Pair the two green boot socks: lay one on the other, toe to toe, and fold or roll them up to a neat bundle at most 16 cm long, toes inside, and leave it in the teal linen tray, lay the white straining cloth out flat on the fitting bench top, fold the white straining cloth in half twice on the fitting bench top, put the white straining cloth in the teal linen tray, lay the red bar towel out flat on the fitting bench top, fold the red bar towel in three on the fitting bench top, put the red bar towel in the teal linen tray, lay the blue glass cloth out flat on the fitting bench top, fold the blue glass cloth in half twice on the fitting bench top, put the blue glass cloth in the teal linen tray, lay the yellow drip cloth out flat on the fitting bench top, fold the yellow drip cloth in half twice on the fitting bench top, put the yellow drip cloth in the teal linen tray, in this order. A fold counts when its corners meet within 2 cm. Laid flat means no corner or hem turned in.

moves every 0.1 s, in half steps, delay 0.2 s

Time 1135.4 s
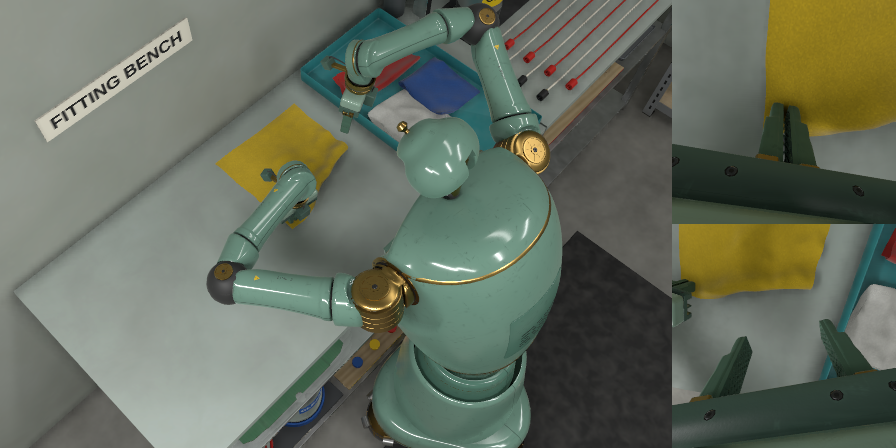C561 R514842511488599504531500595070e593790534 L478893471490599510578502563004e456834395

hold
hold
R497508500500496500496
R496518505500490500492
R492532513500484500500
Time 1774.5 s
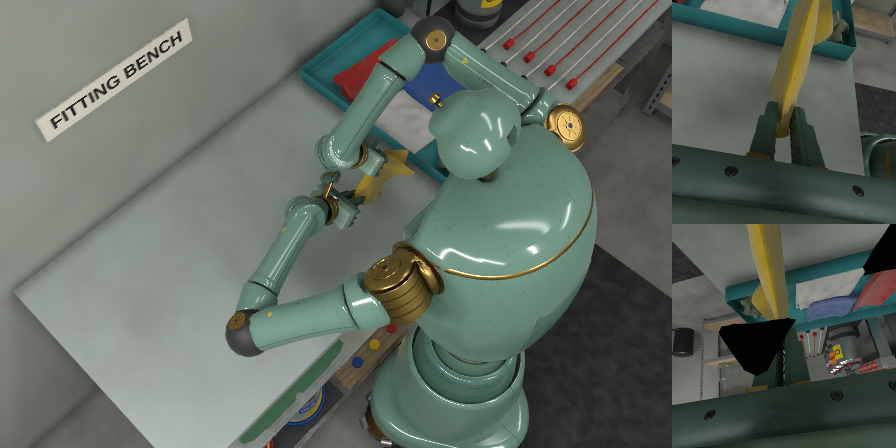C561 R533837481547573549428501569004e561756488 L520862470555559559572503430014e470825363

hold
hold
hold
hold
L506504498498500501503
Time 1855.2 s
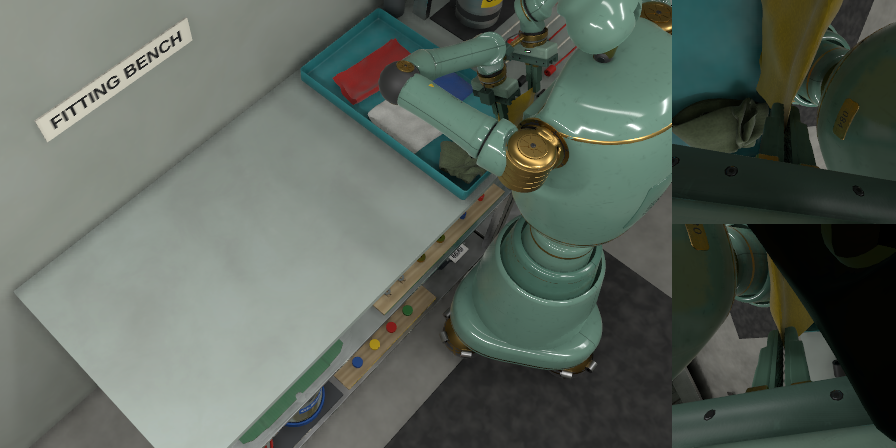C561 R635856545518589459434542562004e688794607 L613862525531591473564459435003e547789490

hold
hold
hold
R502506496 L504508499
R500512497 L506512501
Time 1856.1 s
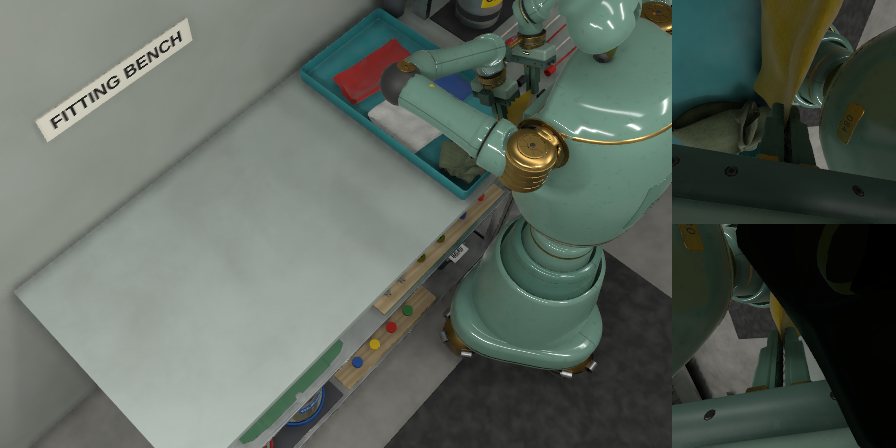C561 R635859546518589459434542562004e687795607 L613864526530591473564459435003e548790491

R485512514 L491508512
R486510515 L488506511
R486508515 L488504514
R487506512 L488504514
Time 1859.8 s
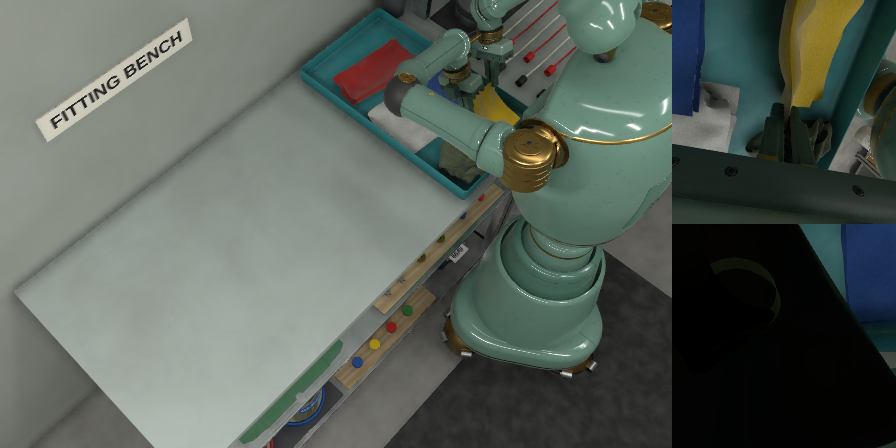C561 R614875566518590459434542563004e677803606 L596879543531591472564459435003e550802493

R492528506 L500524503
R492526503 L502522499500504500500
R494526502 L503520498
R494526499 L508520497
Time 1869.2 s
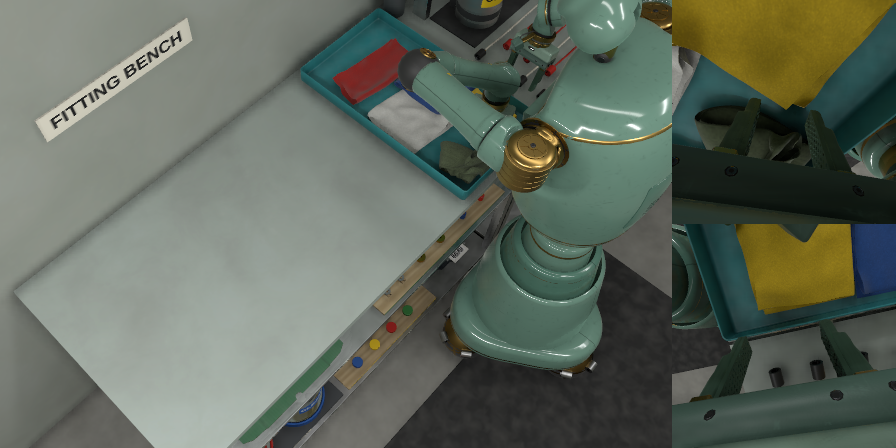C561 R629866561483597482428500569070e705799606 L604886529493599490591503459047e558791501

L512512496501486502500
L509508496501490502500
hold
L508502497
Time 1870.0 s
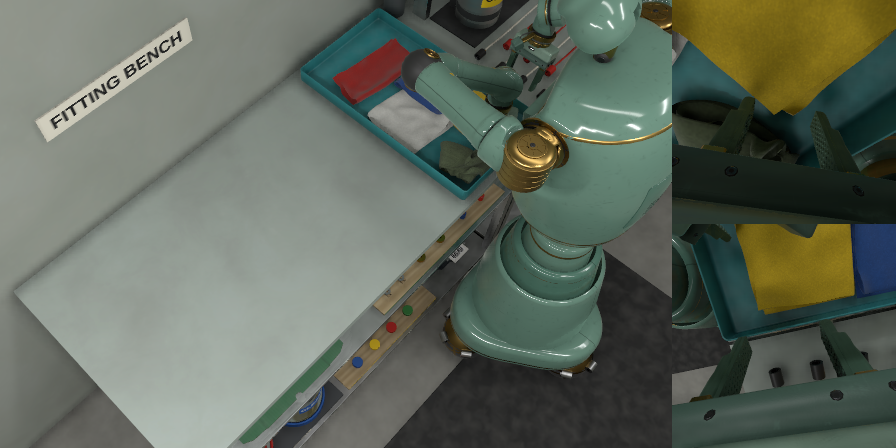C561 R629866561483597482428500569070e705799606 L607889528494599491596504473058e560793502

L505500496
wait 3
L506506498
L506510498
L504514499
L504514499
L504510499
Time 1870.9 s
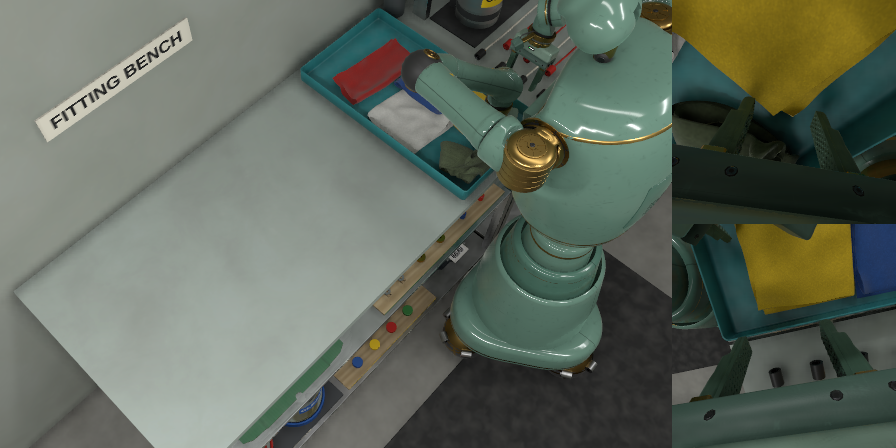C561 R629866561483597482428500569070e705799606 L607890528494599491596504473058e560794503

hold
L505504496
L505504496
hold
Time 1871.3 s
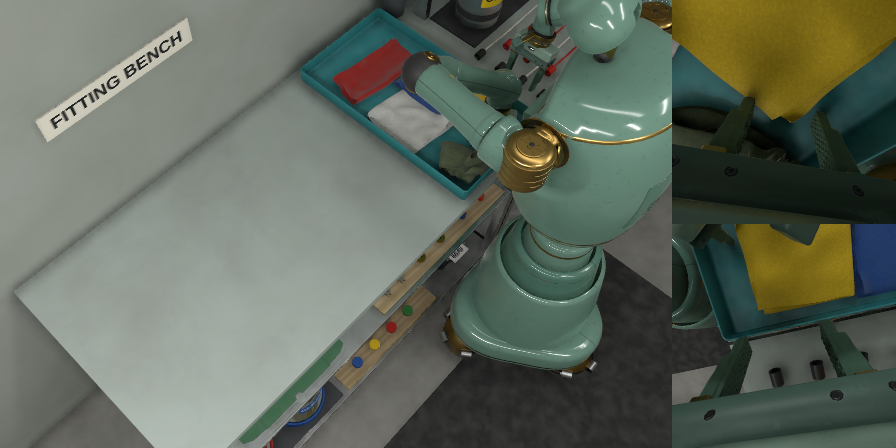C561 R629866561483597482428500569070e705799606 L607892528494599491596504473058e560795503

L505504496
hold
hold
hold
L505502496
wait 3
L503504498500500500496
L502504499
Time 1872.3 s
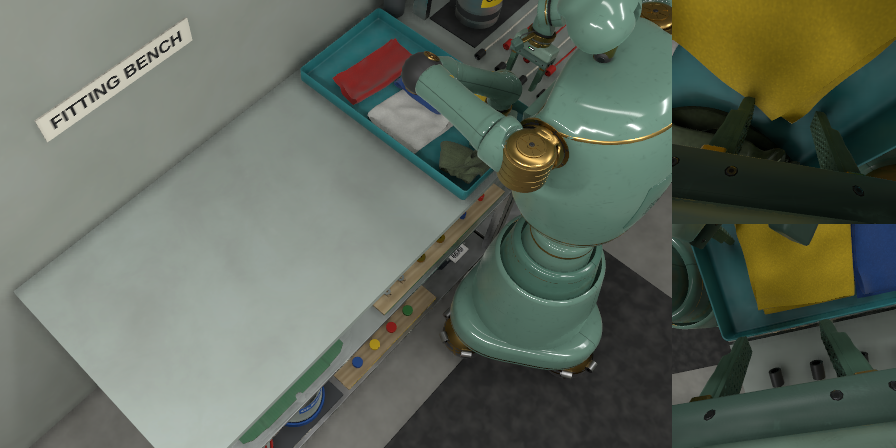C561 R629866561483597482428500569070e705799606 L607892528493599491596504473058e560796503

hold
L503502498
L503502498500500500497
L502502499
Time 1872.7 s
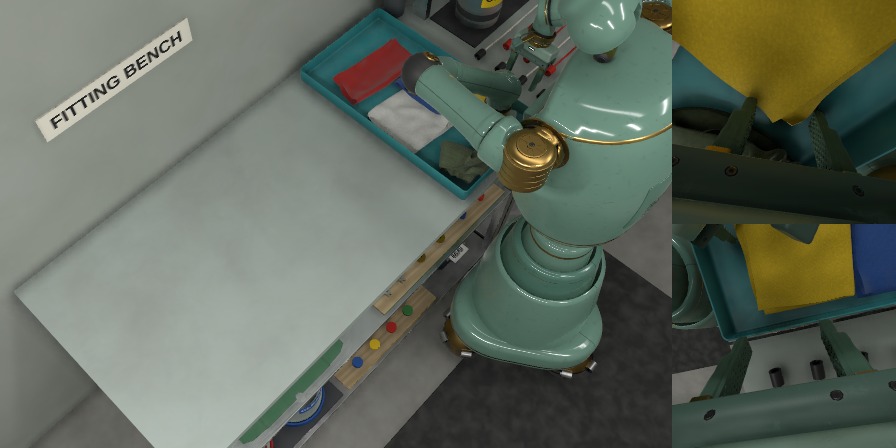C561 R629866561483597482428500569070e705799606 L606892528493599491596504473054e560796502

hold
L503504498
L503504498500500500495
L500502497
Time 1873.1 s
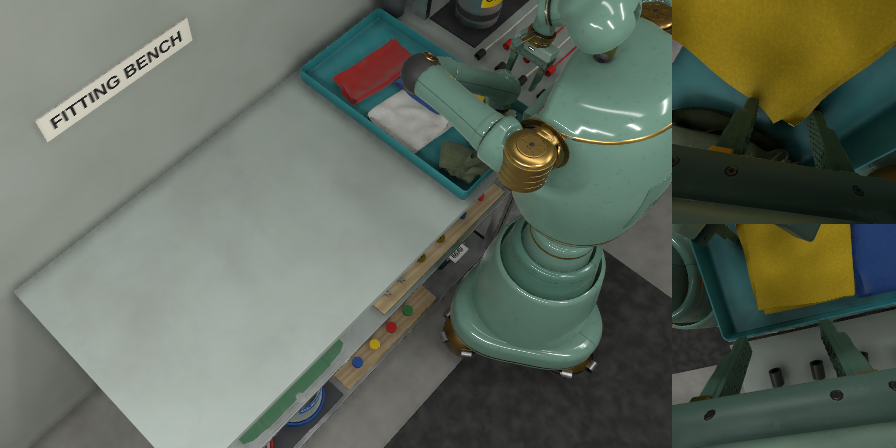C561 R629866561483597482428500569070e705799606 L606892529494599491596504473051e560796502

hold
hold
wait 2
L503502498501500504504
L503500498502500509500
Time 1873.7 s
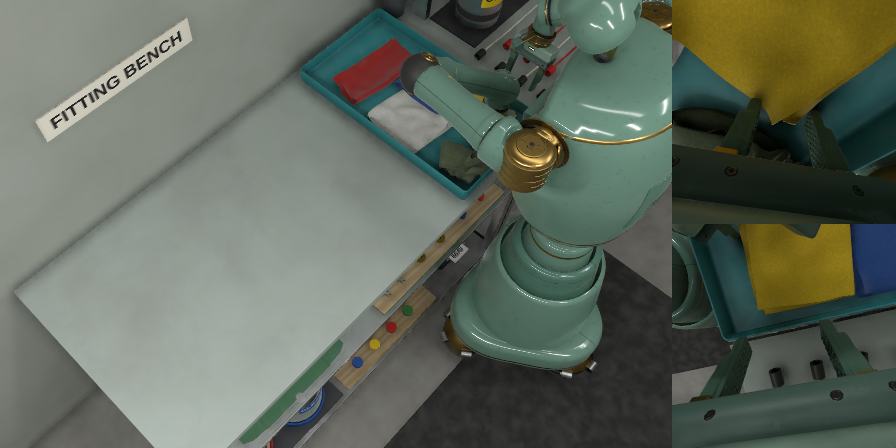C561 R629866561483597482428500569070e705799606 L605892529494599491596504473046e559796502

L504500499502500513497
L504498499504500515500
L504498499504500515500
L506500498504500515500
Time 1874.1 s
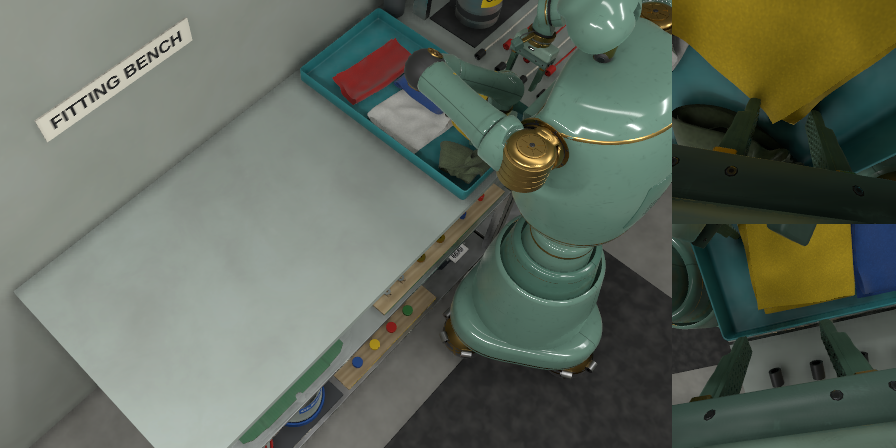C561 R629866561483597482428500569070e705799606 L605892529487599493596511473047e562794504

L503502498503500510500
hold
L503504498500500503500
hold
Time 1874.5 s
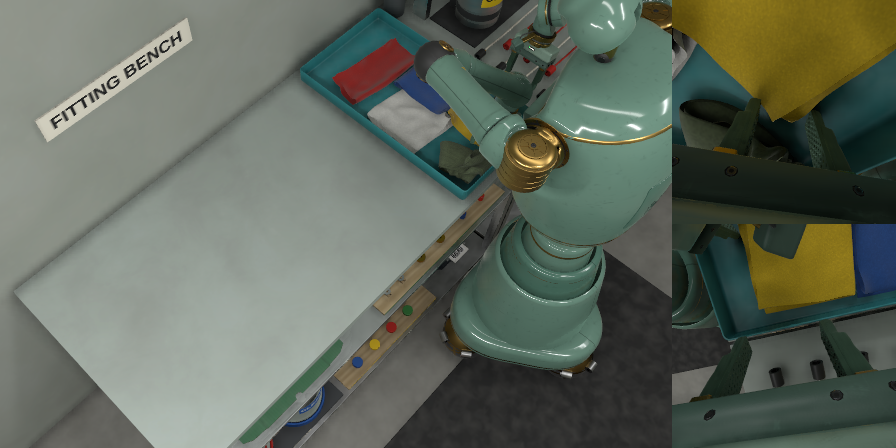C561 R629866561483597482428500569070e705799606 L605891529479598495594519473047e567792507

hold
L505500496500500500505
L505496496499500496500
L509490498500500493500
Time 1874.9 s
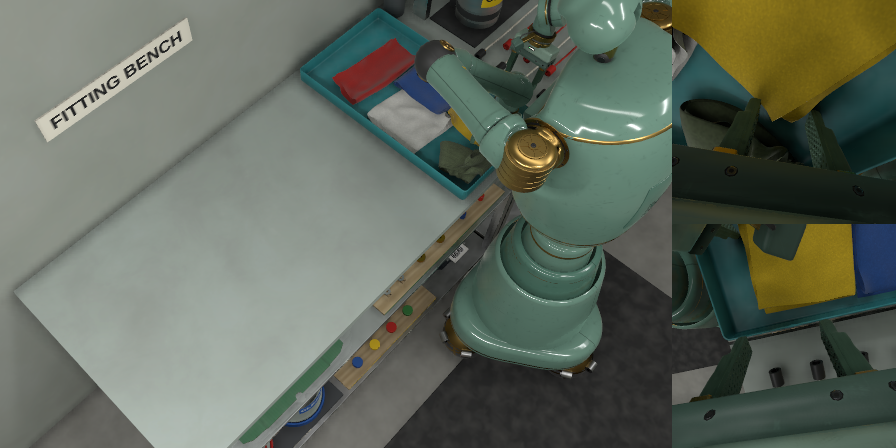C561 R629866561483597482428500569070e705799606 L605891529479598495594519473047e567792508

L509484498498502491500
L506482498497510490500
L500484497497516490500
L498486497497516492500
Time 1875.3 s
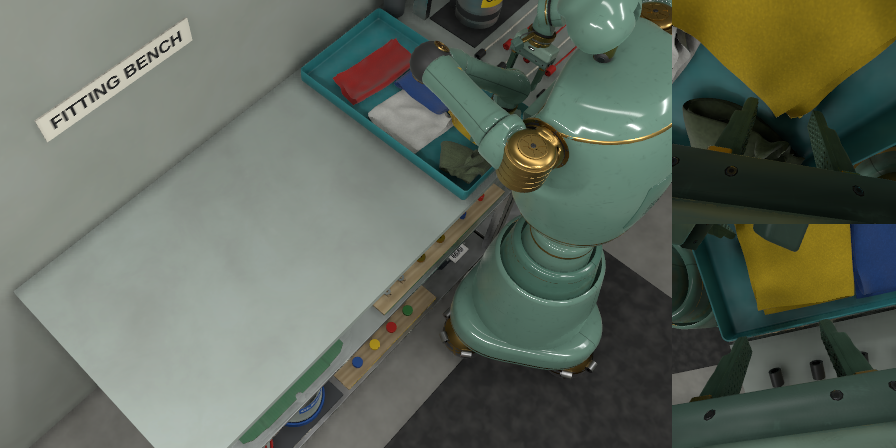C561 R629866561483597482428500569070e705799606 L606888529484599494595513471052e565791506

L499488498498516494500
L499492498499512496500
L500496497498510497500
hold
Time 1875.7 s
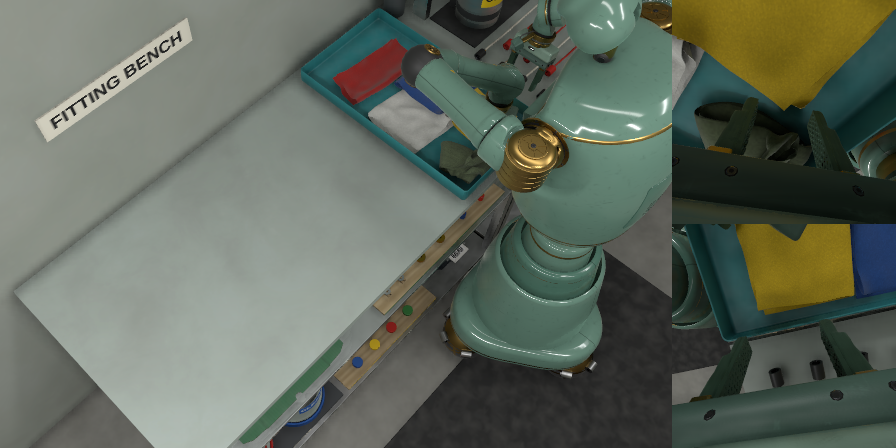C561 R629866561483597482428500569070e705799606 L604885529490599494591507460052e560790502

hold
hold
L503502498500504500495
L502502499500508500485
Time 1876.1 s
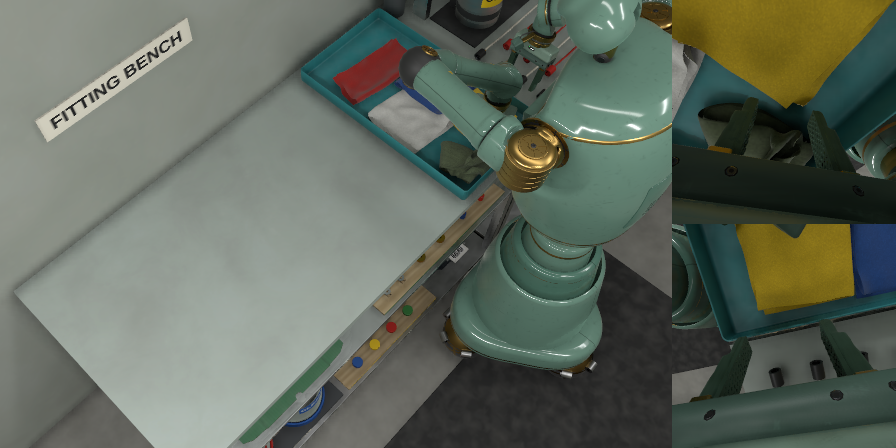C561 R629866561483597482428500569070e705799606 L604885529491599493590505457052e558790501

L499502498500512500500
L498502497497514500488
L495502496497518500500
L495502496497520500489
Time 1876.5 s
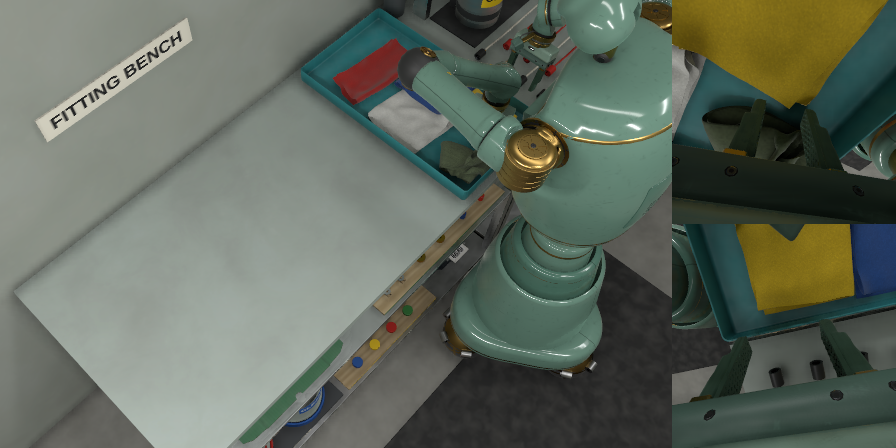C561 R629866561483597482428500569070e705799606 L603885529491599493587505451025e558790501

L498504497497522500500
L498506497497520500494
L499510496498518501500
L499516496498516501494
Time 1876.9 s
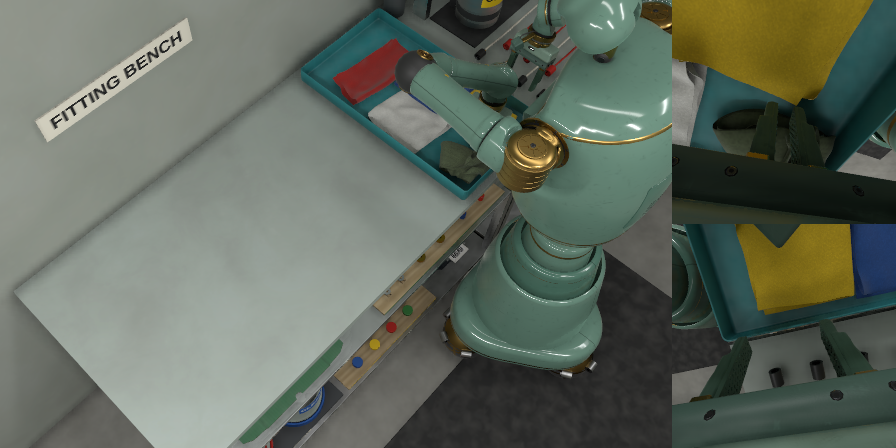C561 R629866561483597482428500569070e705799606 L601886529490599492579503438006e556791499

L499516496498514501500
L499512496498510501500
hold
L506502498500502500500
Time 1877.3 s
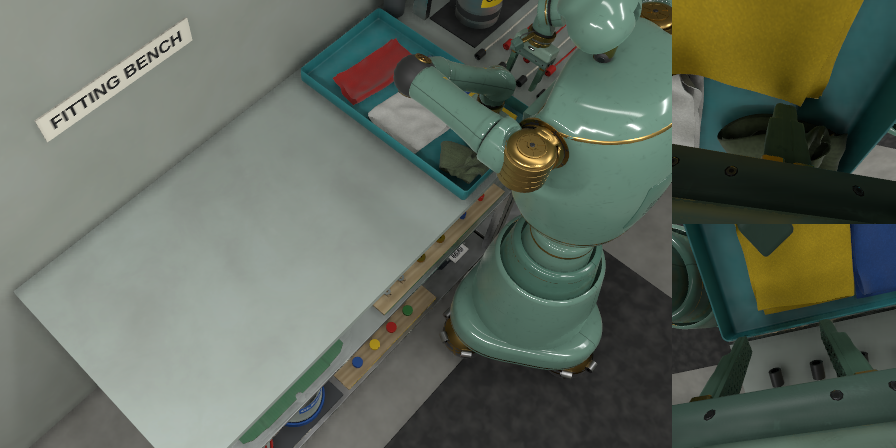C561 R629866561483597482428500569070e705799606 L600889528489599492571502430000e556794499

L506502498
hold
hold
L503506498
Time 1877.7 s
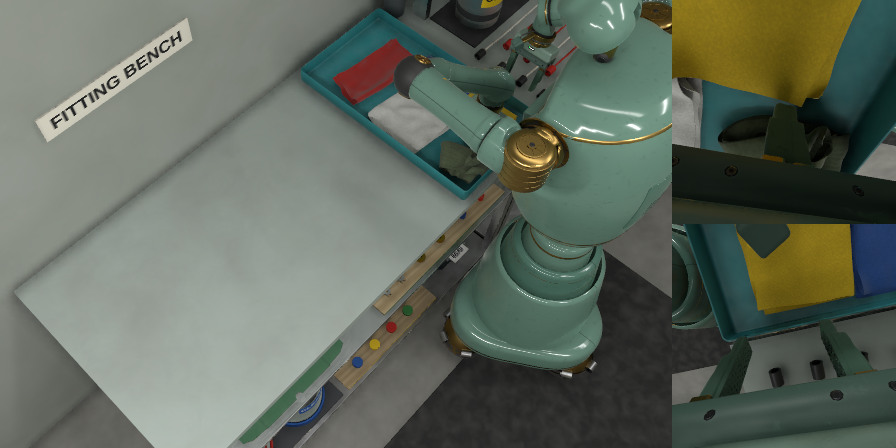C561 R629866561483597482428500569070e705799606 L600889528489599492570501429000e556794499

L503512498
L506514498
L506512498
L506510498
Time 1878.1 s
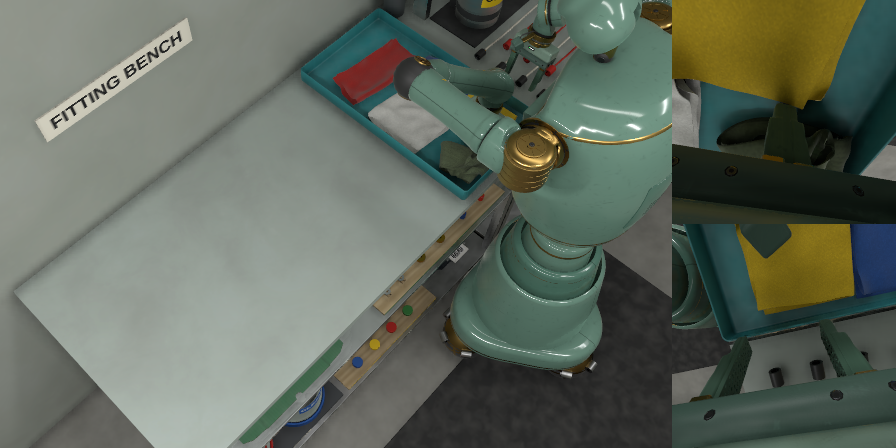C561 R629866561483597482428500569070e705799606 L599891528489599492570501429000e556795499

L505508496
hold
hold
hold
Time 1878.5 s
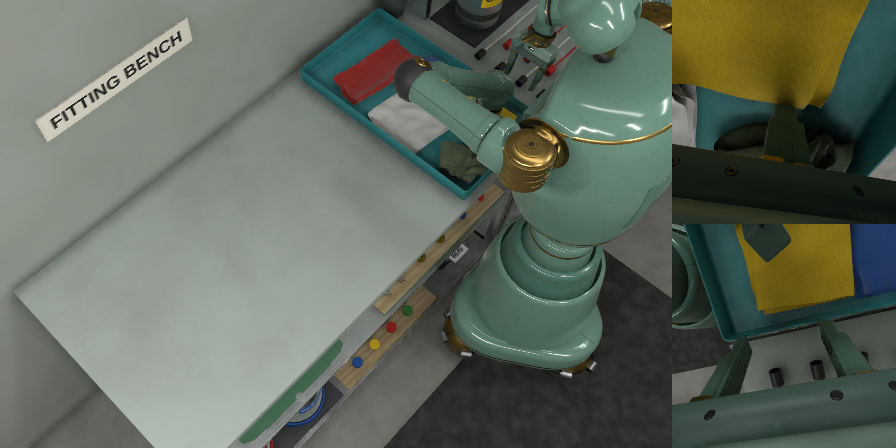C561 R629866561483597482428500569070e705799606 L600892528489599492570501429000e556797499

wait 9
L506502495
L508502494
L509502496
L509502496
L508502494
L508502494
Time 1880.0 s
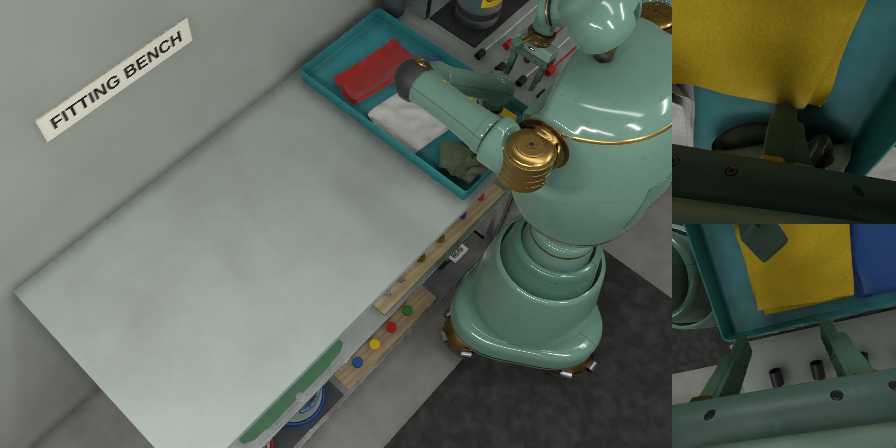C561 R629866561483597482428500569070e705799606 L600892528489599492570502429000e556797499

L508502494
L509502496
L509502496
L508502494
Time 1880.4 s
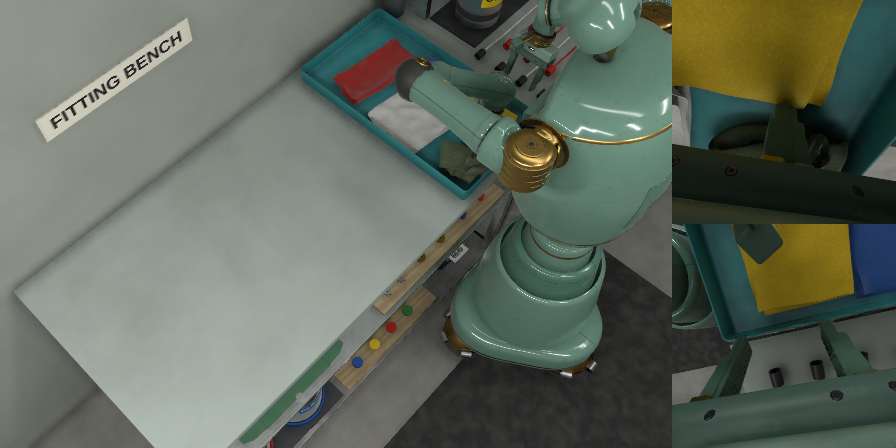C561 R629866561483597482428500569070e705799606 L601892527489599492570502429000e556797499

L508502494
L508502494
L508504494
hold
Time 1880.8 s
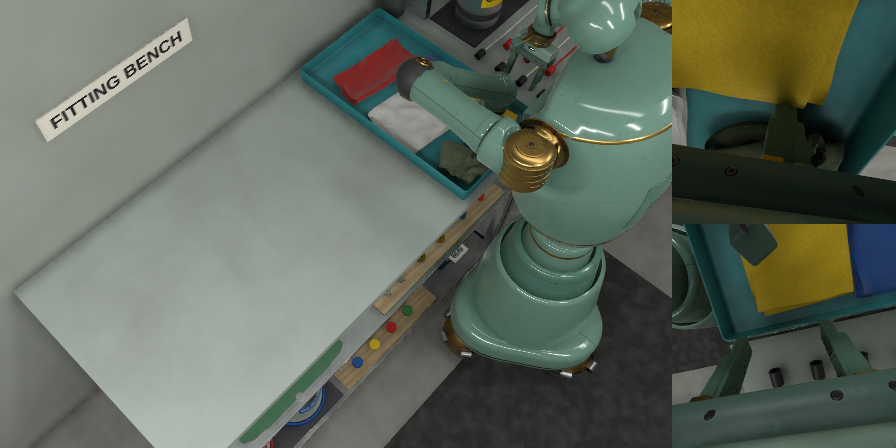C561 R629866561483597482428500569070e705799606 L602892527489599492570501429000e557797500

hold
hold
L506500498
L506494498
L506488498498500501500
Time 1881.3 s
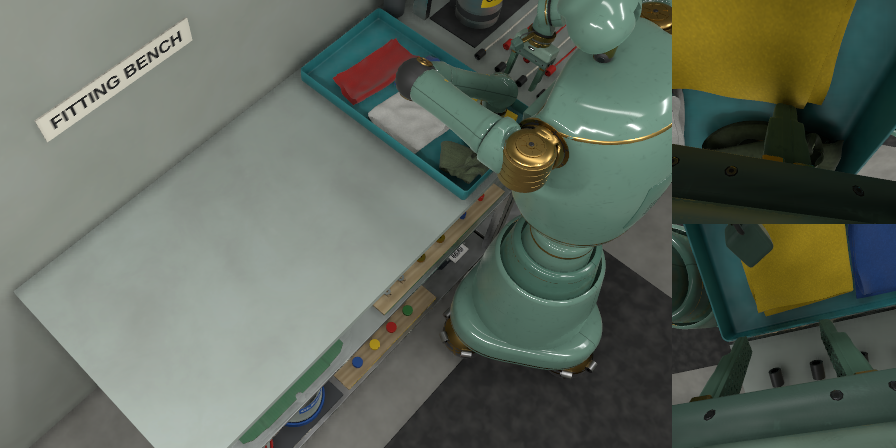C561 R629866561483597482428500569070e705799606 L602892526489599492570502429000e557797500

L506484498498498501521
L508484501500494500500
L509482506502492499534
L510484507503492498500
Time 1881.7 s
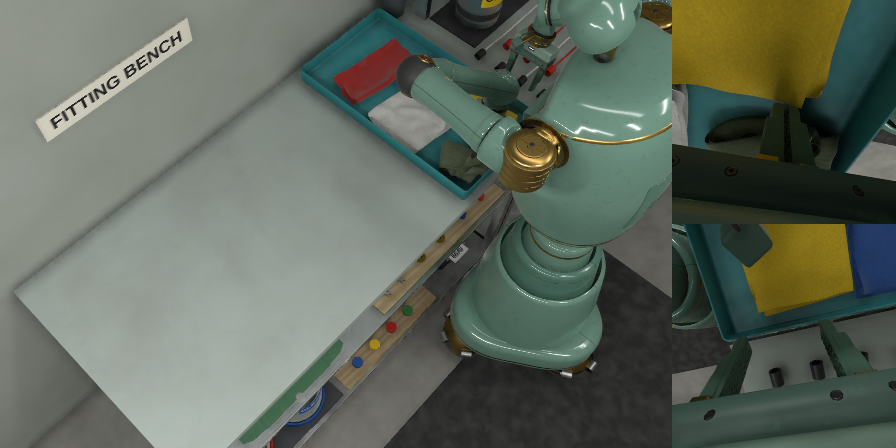C561 R629866561483597482428500569070e705799606 L602889526489599491571501429018e557795500

L512486506503492498508
L510490507502494499500
L509492506502496499500
L507496502
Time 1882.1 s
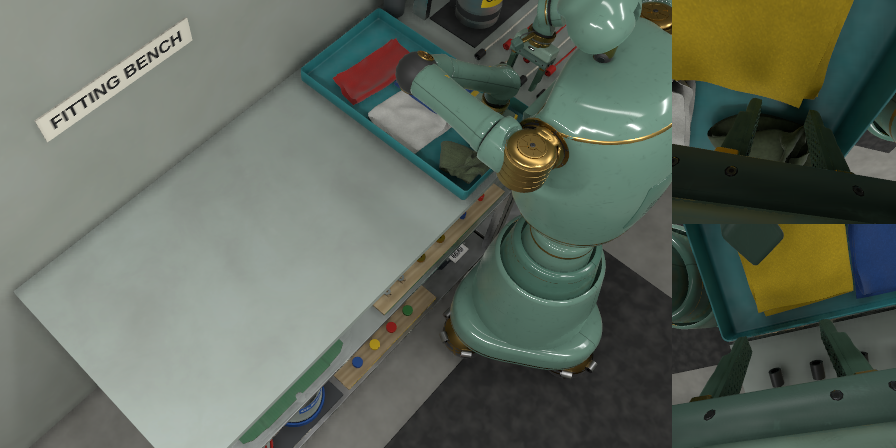C561 R629866561483597482428500569070e705799606 L604886528492599492575501434045e557792500

L504500499501498502500
hold
L506502498
hold
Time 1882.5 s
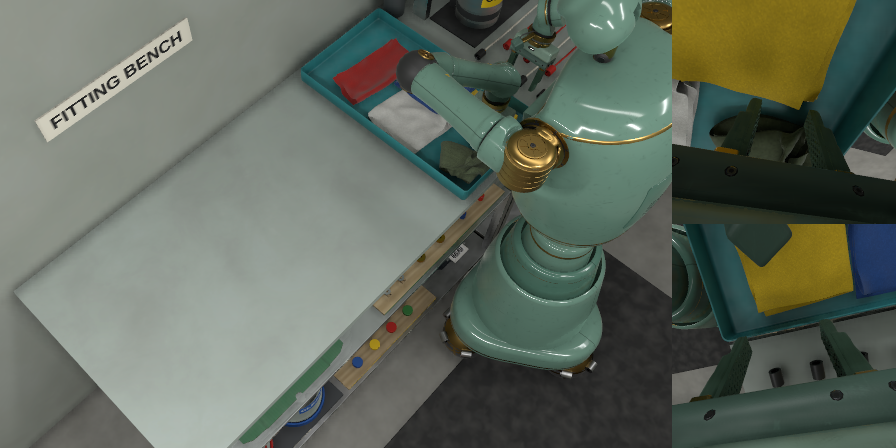C561 R629866561483597482428500569070e705799606 L604885529492599493576501435045e557792500

hold
L508500497500498500505
L509500496500494500507
L511500494500488500500
L514500495500484500513
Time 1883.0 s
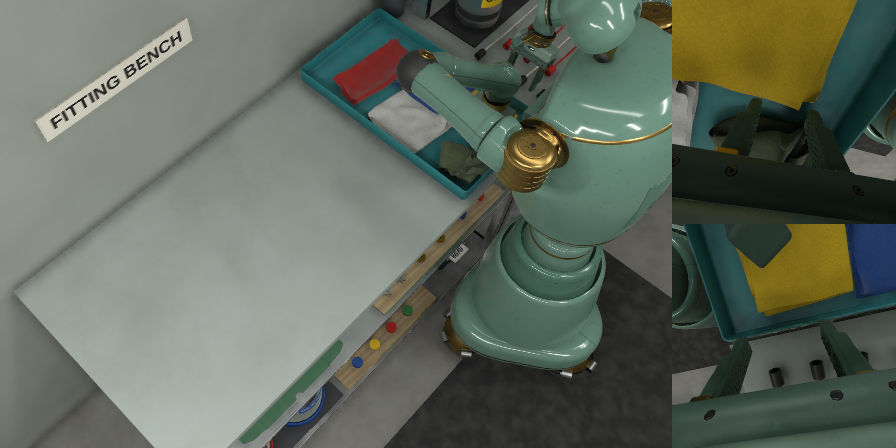C561 R629866561483597482428500569070e705799606 L604885529492599493577501436045e557792500

L514500495500482500500
L515500494500482500505
L515500494501482502500
L514500495501484502500
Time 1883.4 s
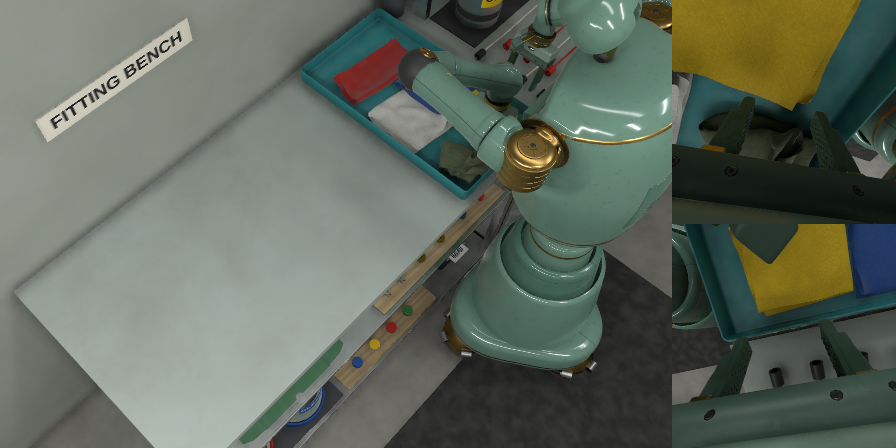C561 R629866561483597482428500569070e705799606 L606885528493599492583501445058e558791501

L511500494500488500500
L509500496500490500500
hold
L506502498500500500505
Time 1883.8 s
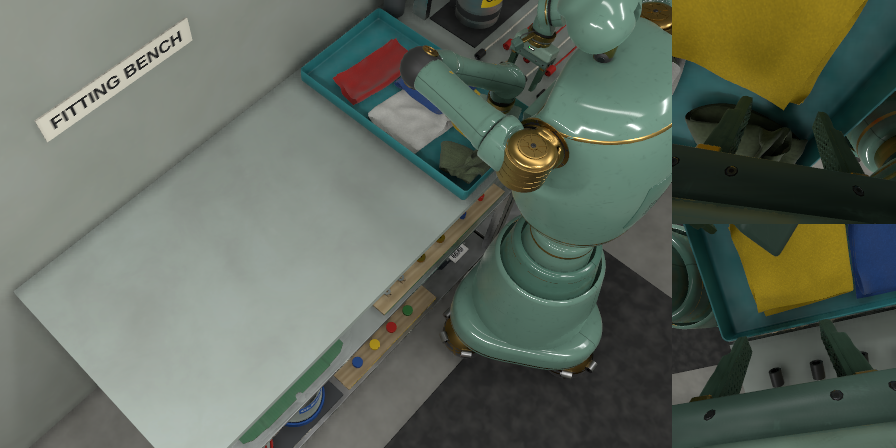C561 R629866561483597482428500569070e705799606 L607885527494599491589501455063e559790502

hold
hold
L506500498501500502497
hold
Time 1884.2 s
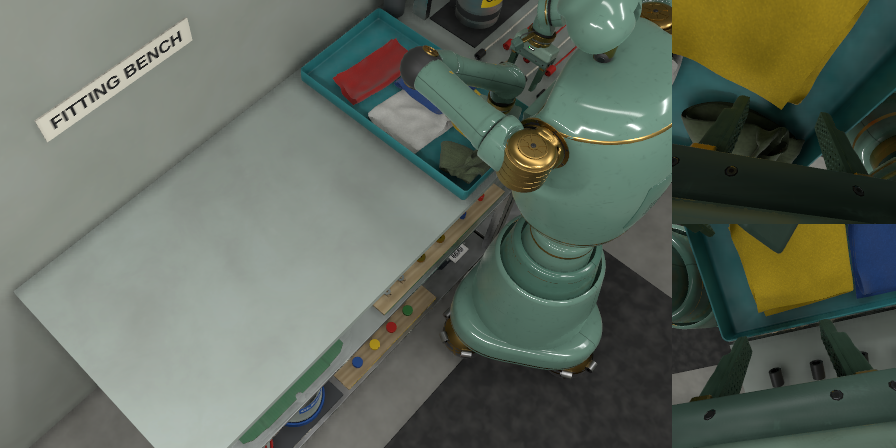C561 R629866561483597482428500569070e705799606 L608885527495599491590501456068e559790502

hold
hold
L505502496500496500500
L505504496500492500496
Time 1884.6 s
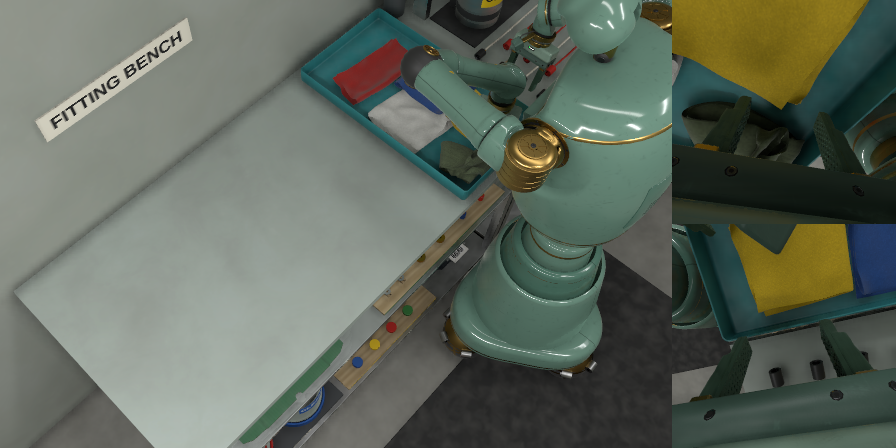C561 R629866561483597482428500569070e705799606 L608885527494599491590501456065e559790502

L505508496498490501500
L505510496498486501497
L506510498499484498500
L505510496499482498500
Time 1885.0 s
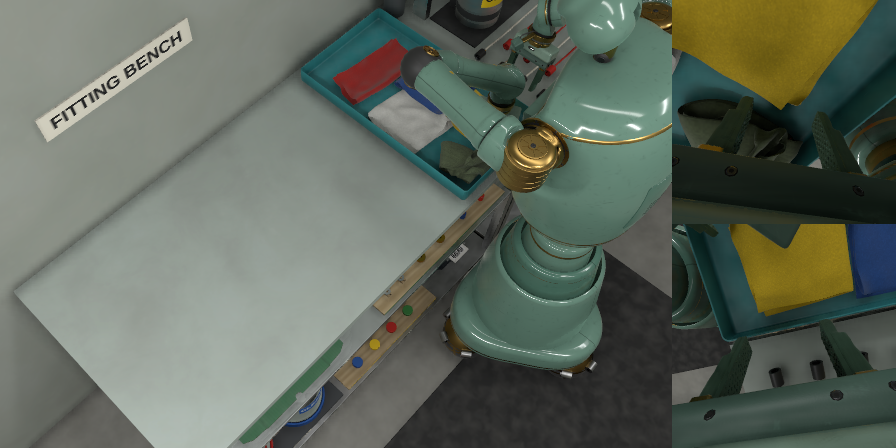C561 R629866561483597482428500569070e705799606 L608886527495599490592501462058e559791502

L505510496498482501500
L505510496498486501496
L506508498500490500500
L505506496500492500500
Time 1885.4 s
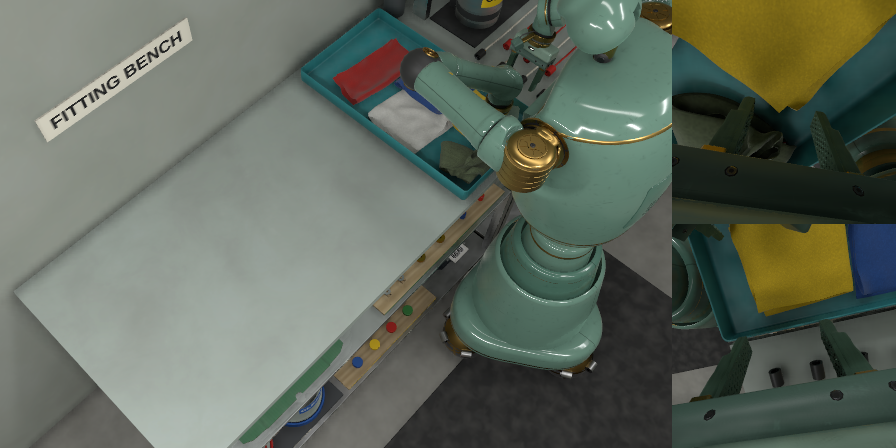C561 R629866561483597482428500569070e705799606 L608888527497599488597500474054e559792502

hold
hold
hold
L504504499
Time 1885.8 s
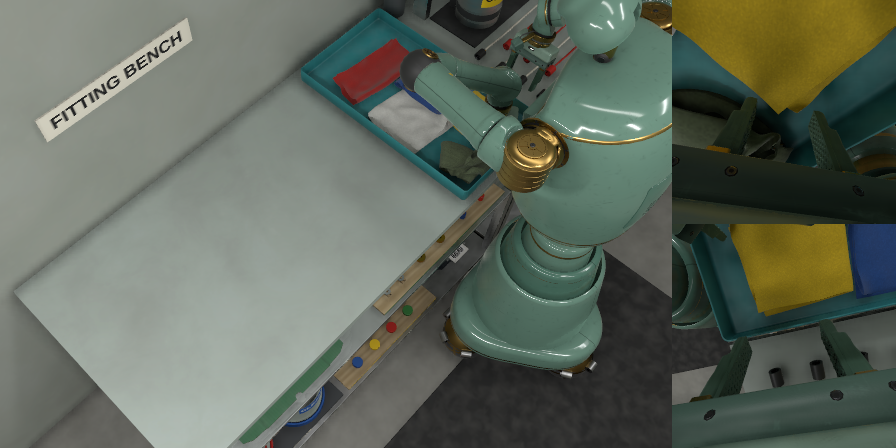C561 R629866561483597482428500569070e705799606 L608889526497599488598500479054e559793502

L506512498501498502500
L508516497
L506518495500500503500
L505514496
L503508498
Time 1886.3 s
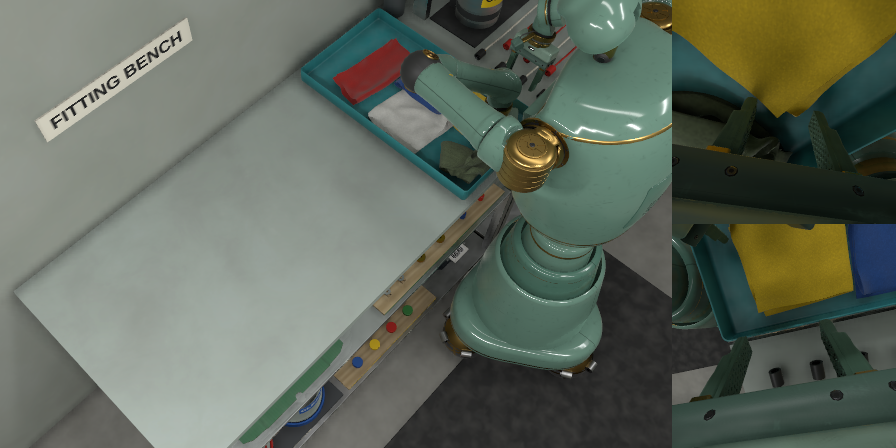C561 R629866561483597482428500569070e705799606 L608890526497599488598500480054e560794502

L503504498
L505504496
hold
hold
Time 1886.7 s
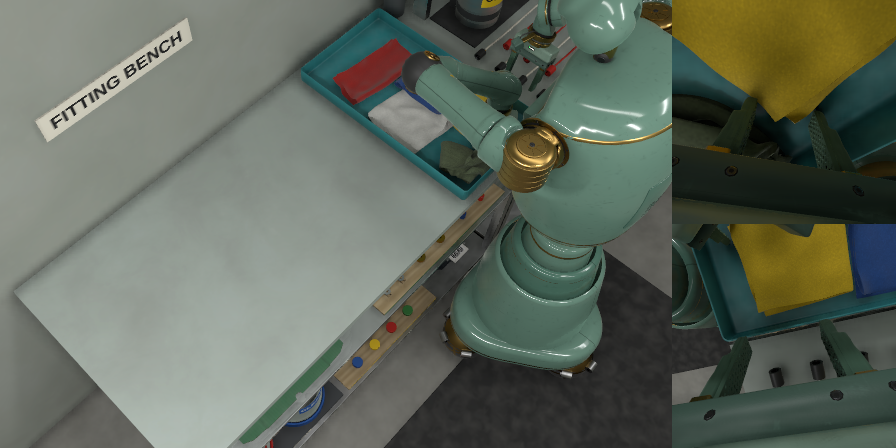C561 R629866561483597482428500569070e705799606 L608892526496599488598501479054e560795503

hold
L504502499
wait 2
L505502496
hold
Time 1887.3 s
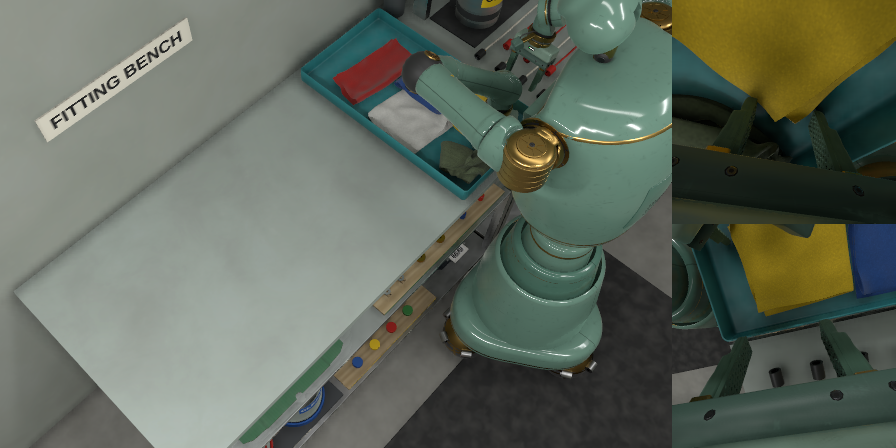C561 R629866561483597482428500569070e705799606 L608892526496599488598501479054e560795503

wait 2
L505502496501498502497
L509502496501494502507
L509502496501492502500
hold
L506502495498498501495
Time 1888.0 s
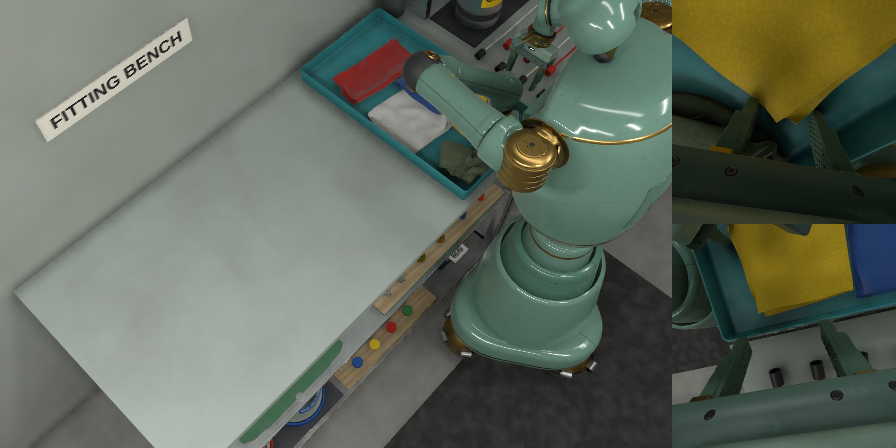C561 R629866561483597482428500569070e705799606 L609892526496599488598502482051e561795503

L508502494498494501500
L509502496500492500500
hold
L505502496500498500500
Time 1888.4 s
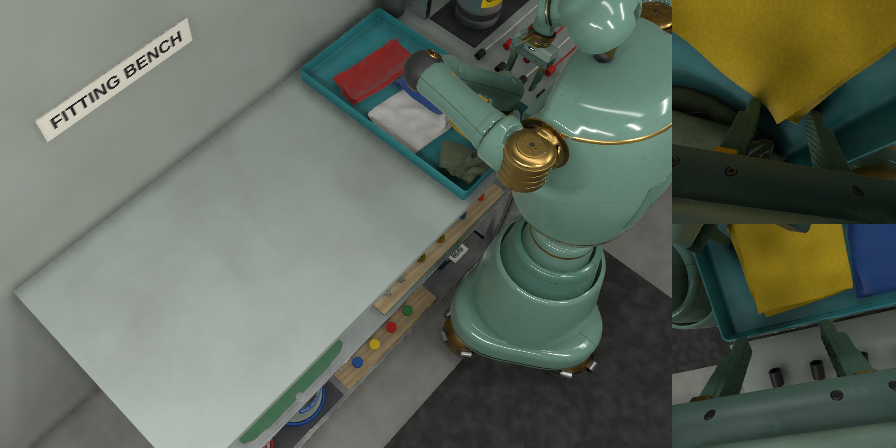C561 R629866561483597482428500569070e705799606 L609892526496599488599502486046e561795503

hold
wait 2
L505498496501500502505
L506492498501502502500
L504484499501506502500
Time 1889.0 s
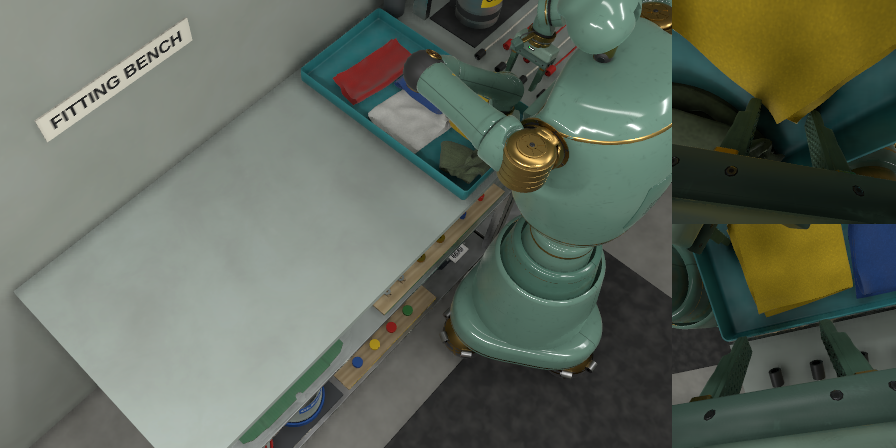C561 R629866561483597482428500569070e705799606 L609892526496599488599502488046e561795503

L504480499501510502505
L503476500503514500500
L500476503504520499504
L495476506506524498500
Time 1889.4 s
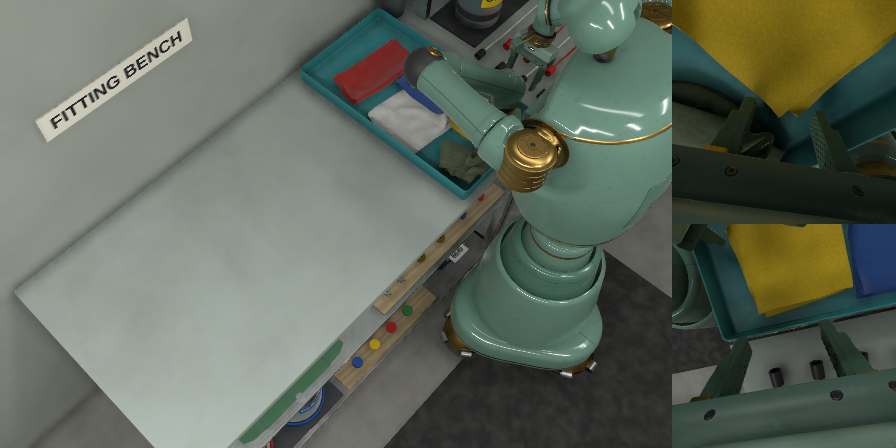C561 R629866561483597482428500569070e705799606 L609889526495599489599503484056e561792503

L491476512506524498503
L491478512503522498500
L493482510503518498500
L494486509504514499500
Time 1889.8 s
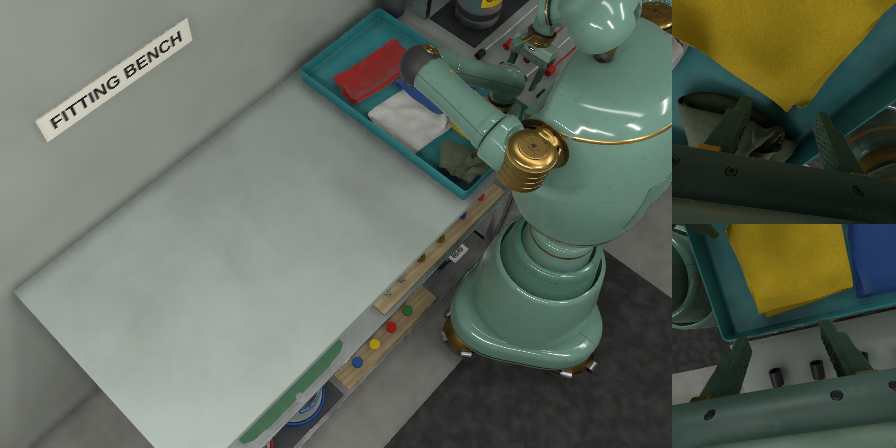C561 R629866561483597482428500569070e705799606 L607883528495600494595502468063e558788501

L495490506503510500500
hold
L504500499500502500505
hold
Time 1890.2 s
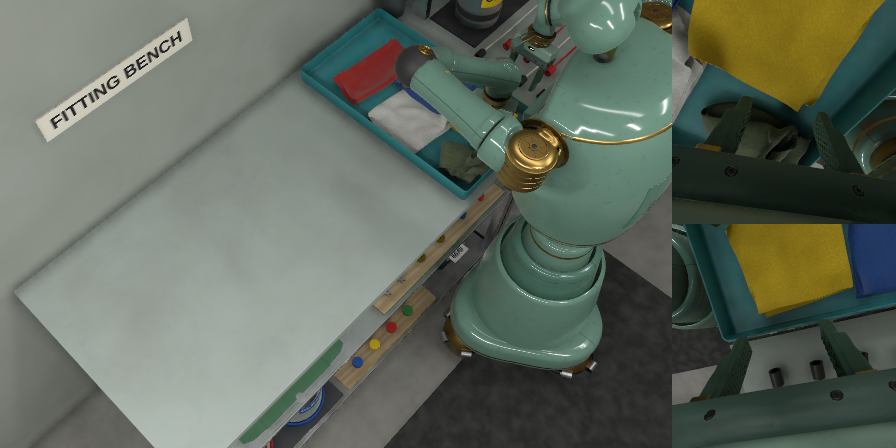C561 R629866561483597482428500569070e705799606 L605880530496600496591502458063e556786499

L505502496500500500497
hold
hold
L506500498
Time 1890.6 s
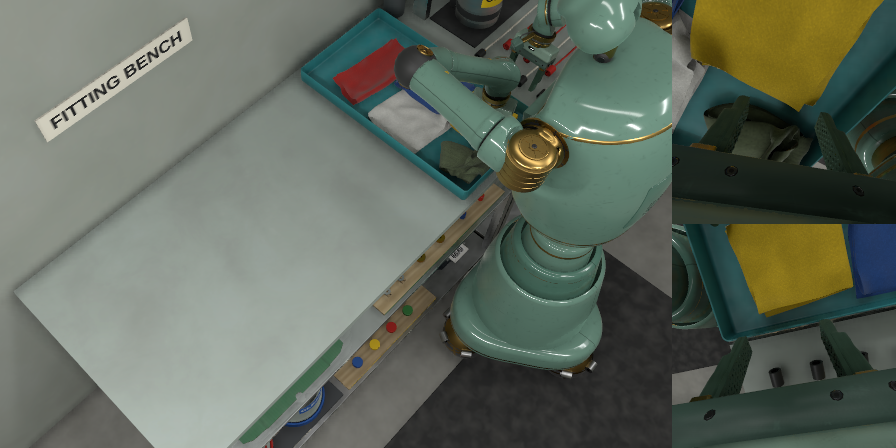C561 R629866561483597482428500569070e705799606 L604880530496600496590501457065e556787499

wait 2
R502502499 L506502498501494502503
R500502500 L506502498501488502494
R500500500500500500500 L506502498500482500500
R501500502500500500505 L506502498500478500491
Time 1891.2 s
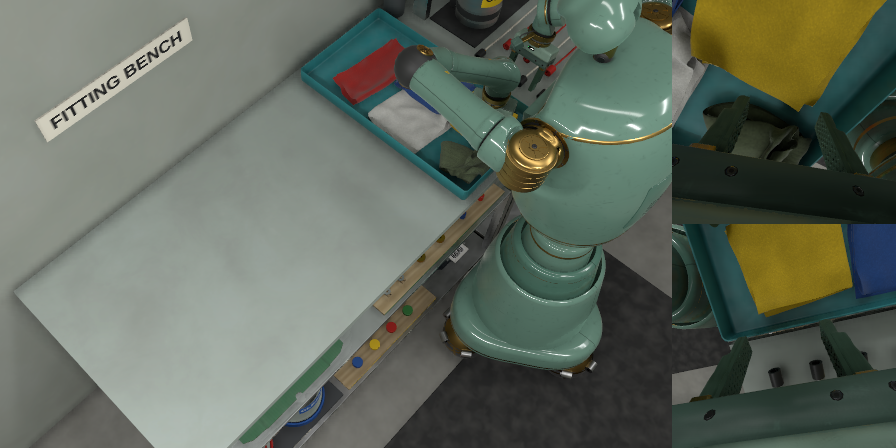C561 R629866561483597482428500569070e705799606 L605880530496600496591502460068e556786499

R501500504498500501500 L505504496501474502500
R501500504 L506504495501470502496
R502500503 L506504495500468500500
R503500500500500500500 L506502495500468500495
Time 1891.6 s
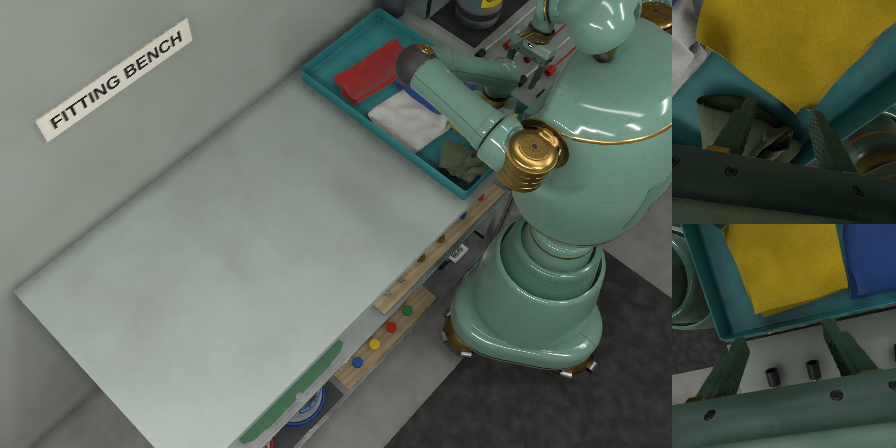C561 R628865563482597481428500569075e706799606 L605880530497600496597502476050e556786499

R501500502498500501500 L505502496501470502500
R502500503 L506504495503470500495
R504500505 L508504494503468500500
R502500506500500500500 L507504492500468500497
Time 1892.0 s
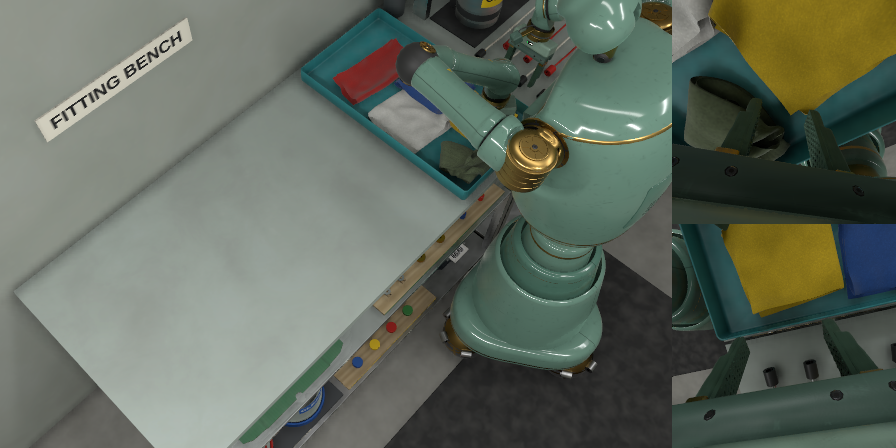C561 R628864564481596480428500569075e707799605 L605881529498600496600502500040e557785499

R503500508 L508504494500470500500
R504498505498500501505 L509506496502470499496
R505498504 L506508495503470500500
R507500502 L505510494502470499497
